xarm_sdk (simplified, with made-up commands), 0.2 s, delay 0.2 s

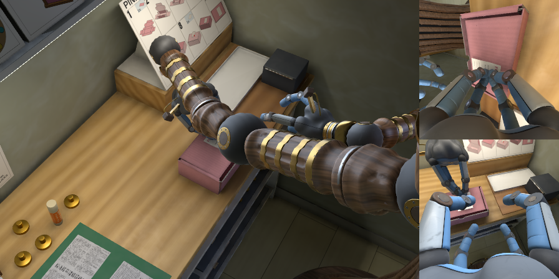R 462 -164 965, 82 -23 -53, -55 -58 -59, 90, tips 0 -54 179, 55 0 179, 0 55 179, -54 0 179. L 629 -91 886, -57 0 -82, 57 72 -40, 0, tips 0 8 179, 10 -1 180, 0 -10 180, -10 -1 180. Base. Camera 171 737 1983, 32 -56 -77, -85 -53 4
right.set_servo_cartesian([462.4, -164.3, 964.7, -131.7, -37.2, -77.8])
right.set_gripper_position(391)
right.move_thumb(0.0, -54.4, 178.7)
right.move_index(54.7, -0.2, 178.7)
right.move_middle(0.3, 55.0, 178.7)
right.move_ring(-54.3, -0.2, 179.0)
left.set_servo_cartesian([628.7, -91.3, 886.4, -153.8, -24.2, 130.2])
left.set_gripper_position(0)
left.move_thumb(0.0, 7.9, 179.2)
left.move_index(10.2, -0.8, 179.9)
left.move_middle(0.3, -9.7, 180.4)
left.move_ring(-9.5, -1.0, 180.2)
base.move(0.0, 0.0, 0.0)

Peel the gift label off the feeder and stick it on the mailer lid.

right.set_servo_cartesian([462.6, -164.1, 964.7, -131.7, -37.2, -77.7])
right.set_gripper_position(392)
right.move_thumb(0.0, -54.5, 178.7)
right.move_index(54.9, -0.2, 178.6)
right.move_middle(0.3, 55.1, 178.6)
right.move_ring(-54.9, -0.2, 178.8)
left.set_servo_cartesian([618.6, -91.7, 901.0, -158.1, -20.8, 132.3])
left.set_gripper_position(67)
left.move_thumb(0.0, 21.4, 179.4)
left.move_index(23.2, -0.5, 177.8)
left.move_middle(0.1, -22.5, 178.2)
left.move_ring(-23.0, 0.5, 178.4)
base.move(0.0, 0.1, 0.0)
